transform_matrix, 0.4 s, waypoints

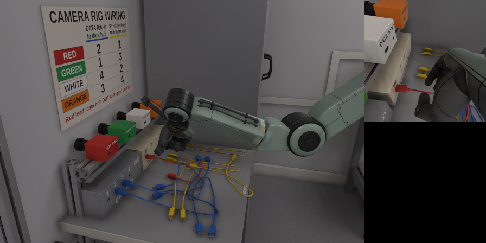R 724 301 82, 43 12 -89, 8 -99 -10, 8, tips 22 37 129, 24 76 131, 8 52 89, -13 48 79. Camera 197 963 512, 53 -77 -36, -83 -56 0
matrix: 0.897 0.081 0.435 0.724 0.030 -0.992 0.123 0.301 0.441 -0.097 -0.892 0.082; gripper: 0.008; thumb: 0.022 0.037 0.129; index: 0.024 0.076 0.131; middle: 0.008 0.052 0.089; ring: -0.013 0.048 0.079

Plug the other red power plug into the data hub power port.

matrix: 0.864 -0.080 0.497 0.683 -0.080 -0.997 -0.020 0.318 0.497 -0.022 -0.868 0.071; thumb: 0.022 0.036 0.129; index: 0.024 0.076 0.130; middle: 0.008 0.052 0.090; ring: -0.013 0.049 0.080
